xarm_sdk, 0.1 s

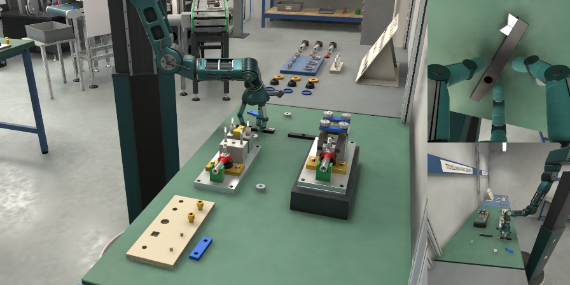R 100 391 23, 0 0 -100, 80 -60 0, 43, tips 0 -30 153, 25 15 153, -26 15 152. Base. Camera 1621 4 699, -89 14 -43, 16 99 -2
arm.set_servo_cartesian([99.6, 391.3, 22.9, 179.8, -0.1, 53.4])
arm.set_gripper_position(247)
arm.move_thumb(0.0, -30.3, 152.8)
arm.move_index(25.4, 14.7, 152.5)
arm.move_middle(-25.7, 14.9, 152.5)
base.move(0.0, 0.0, 0.0)

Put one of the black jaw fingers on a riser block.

arm.set_servo_cartesian([99.6, 391.5, 14.8, 179.9, -0.2, 53.4])
arm.set_gripper_position(250)
arm.move_thumb(0.0, -30.3, 153.0)
arm.move_index(25.8, 14.7, 152.6)
arm.move_middle(-26.0, 14.9, 152.5)
base.move(0.1, 0.0, 0.0)
